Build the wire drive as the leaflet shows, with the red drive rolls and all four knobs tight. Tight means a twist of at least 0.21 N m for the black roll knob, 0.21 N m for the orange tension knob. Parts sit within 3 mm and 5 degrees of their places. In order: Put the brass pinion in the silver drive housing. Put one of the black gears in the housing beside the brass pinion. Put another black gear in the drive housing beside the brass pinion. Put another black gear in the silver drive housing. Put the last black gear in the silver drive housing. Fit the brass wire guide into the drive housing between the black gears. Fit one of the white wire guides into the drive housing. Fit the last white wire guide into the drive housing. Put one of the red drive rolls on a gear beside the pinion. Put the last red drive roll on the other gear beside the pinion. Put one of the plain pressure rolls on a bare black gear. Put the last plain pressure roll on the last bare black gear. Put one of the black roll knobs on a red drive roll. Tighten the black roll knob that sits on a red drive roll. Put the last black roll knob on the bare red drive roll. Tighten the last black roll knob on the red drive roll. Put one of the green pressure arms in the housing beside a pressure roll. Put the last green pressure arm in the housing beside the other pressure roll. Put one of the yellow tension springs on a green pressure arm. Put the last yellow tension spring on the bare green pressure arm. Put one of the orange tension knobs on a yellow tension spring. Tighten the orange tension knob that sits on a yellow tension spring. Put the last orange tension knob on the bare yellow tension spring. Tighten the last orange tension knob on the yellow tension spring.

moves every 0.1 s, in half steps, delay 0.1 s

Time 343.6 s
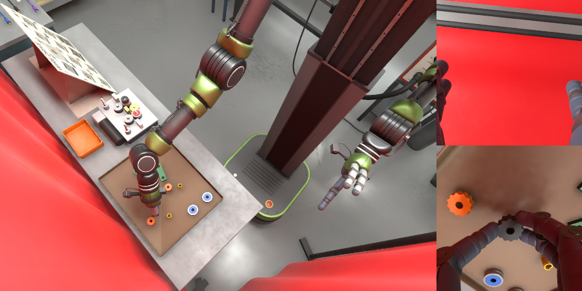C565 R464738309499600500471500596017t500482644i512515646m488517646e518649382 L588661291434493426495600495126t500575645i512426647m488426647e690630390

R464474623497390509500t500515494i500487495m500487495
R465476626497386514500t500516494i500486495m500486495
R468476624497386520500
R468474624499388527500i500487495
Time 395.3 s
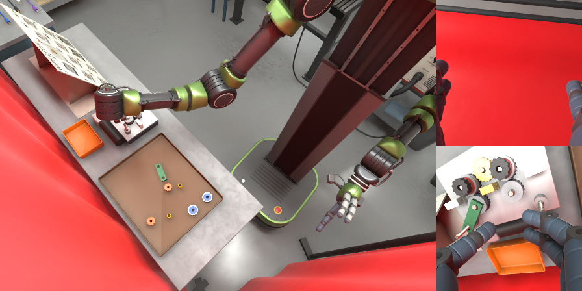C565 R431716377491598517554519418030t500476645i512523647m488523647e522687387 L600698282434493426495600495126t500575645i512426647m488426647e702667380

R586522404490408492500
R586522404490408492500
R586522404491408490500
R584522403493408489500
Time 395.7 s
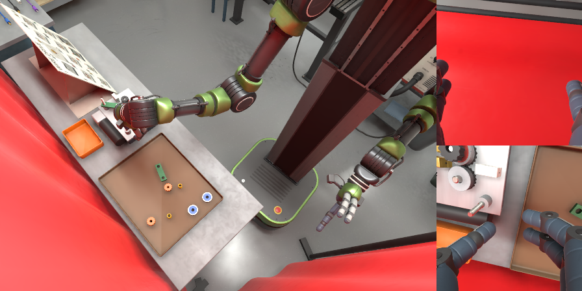C565 R446720360490599507590512459030t500476645i512523647m488523647e538694391 L600698282434493426495600495126t500575645i512426647m488426647e702667380

R582522402496408488500
R582524402496410488500
R580524403498412487500
R571532415498420487500
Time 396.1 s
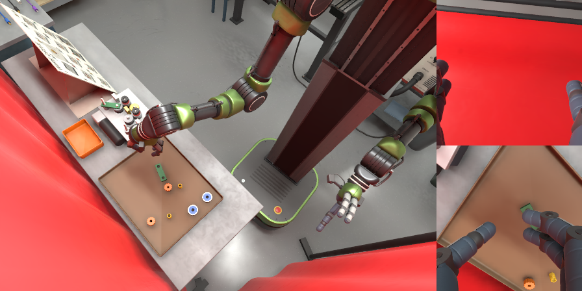C565 R460724343495600501599505511030t500476645i512523647m488523647e546697393 L600698282434493426495600495126t500575645i512426647m488426647e702667380

R559544430500434489500
R541554453498454493500
R525556473499474496500
R510540489
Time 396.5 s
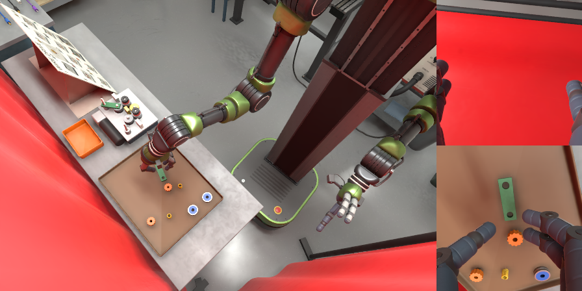C565 R468732333499600501591500542030t500476645i512523647m488523647e549698393 L600698282434493426495600495126t500575645i512426647m488426647e702667380

hold
hold
hold
hold
hold
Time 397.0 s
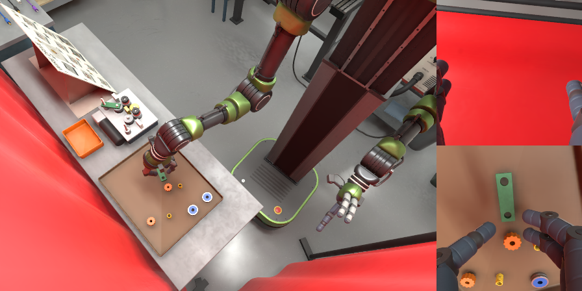C565 R469735333500600501590500543030t500476645i512523647m488523647e550698394 L600698282434493426495600495126t500575645i512426647m488426647e702667380

hold
R499500502
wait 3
R499518502
R497538503
R498554506
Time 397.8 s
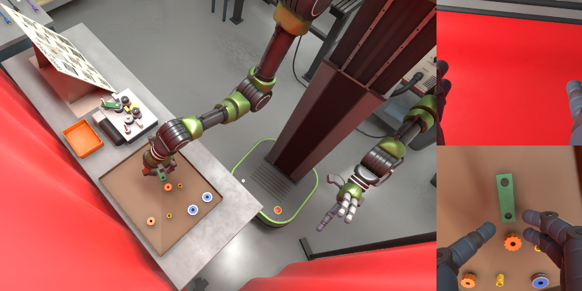C565 R468737333500600501590500543030t500476645i512523647m488523647e550698394 L600698282434493426495600495126t500575645i512426647m488426647e702667380

R499554504
R499546502
R499534502
R499520502
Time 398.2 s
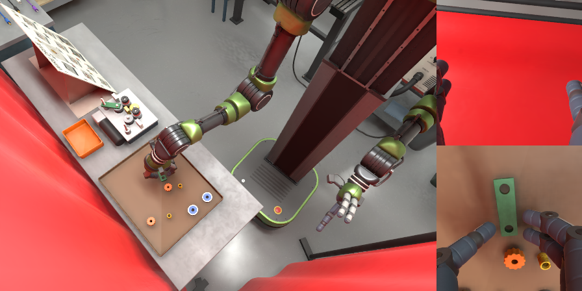C565 R468746333500600501590500543030t500476645i512523647m488523647e550698395 L600698282434493426495600495126t500575645i512426647m488426647e702667380

hold
hold
hold
hold
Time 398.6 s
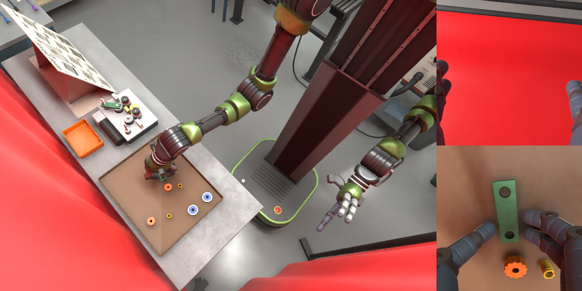C565 R468747333500600500590500543030t500476645i512523647m488523647e550698395 L600698282434493426495600495126t500575645i512426647m488426647e702667380

Rt500504500i500495500m500495500
hold
Rt500505500i500495500
Rt500504500i500495500m500495500
Rt500504500i500495500m500495500
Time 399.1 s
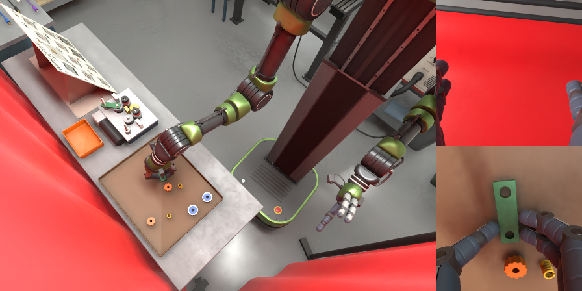C565 R467747333500600500590500543020t500481645i512518647m488518647e550698395 L600698282434493426495600495126t500575645i512426647m488426647e702667380

Rt500499500i500495500m500495500
R502502501t500504499i500497499m500497499
Rt500512495i500491496m500492496
Rt500521491i500487494m500487494
Rt500522490i500485494m500486494
R502494501t500520491
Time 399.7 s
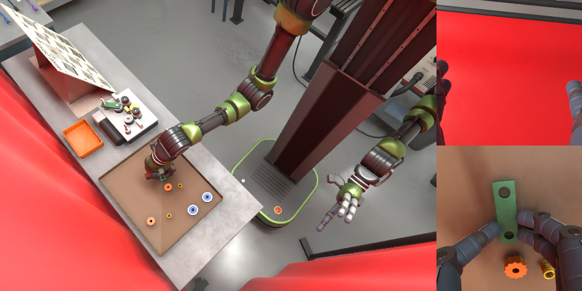C565 R467747333500600500590500543016t500483644i512515646m488515646e550698395 L600698282434493426495600495126t500575645i512426647m488426647e702667380

R502482501t500517493
R501464504
R495436507498502499500t500515494i500487495m500488496
R482422525497506503500t500517492
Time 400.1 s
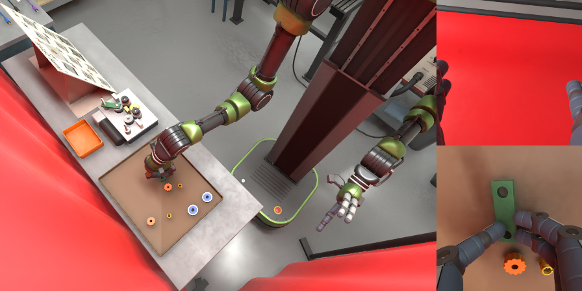C565 R467744334500600500590500543008t500487643i512512645m488511644e550698395 L600698282434493426495600495126t500575645i512426647m488426647e702667380

R463422550495514509500
R445434574496520511500
R434446589495524513500
R430454594496526516500
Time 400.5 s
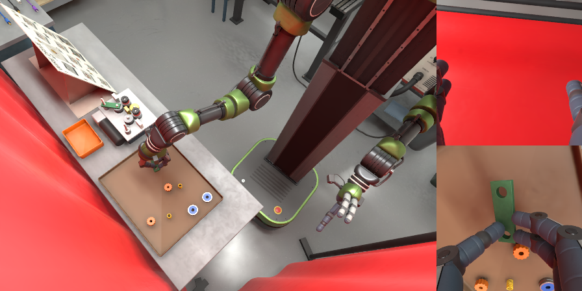C565 R461731342495600498593505535008t500486644i512511645m488511644e549698396 L600698282434493426495600495126t500575645i512426647m488426647e702667380

R429458596496526516500
R430458594496526516500
R430458594498524516500t500519491i500489496
R432458594498524516500
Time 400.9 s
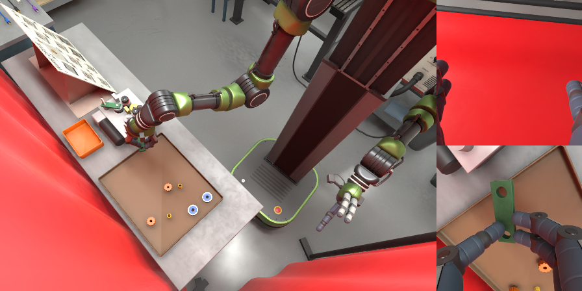C565 R448724358486599496597515520008t500486644i512511645m488511645e547698399 L600698282434493426495600495126t500575645i512426647m488426647e702667380

R432460592500524517500
R441470581499522515500
R455488560500518513500
R472502537
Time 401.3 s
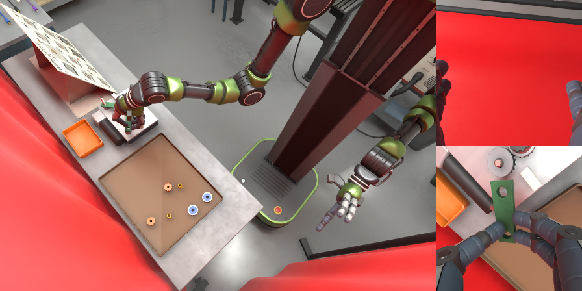C565 R436718373477597498597523507008t500486644i512512645m488511645e544697400 L600698282434493426495600495126t500575645i512426647m488426647e702667380

R489506517501506504500
hold
hold
hold
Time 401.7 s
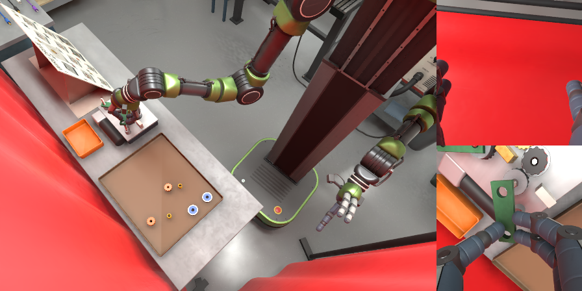C565 R434719377474597499597526503008t500486644i512512645m488511645e544697401 L600698282434493426495600495126t500575645i512426647m488426647e702667380

hold
hold
R502504501504498501500
R503510499507498505500
R503516499
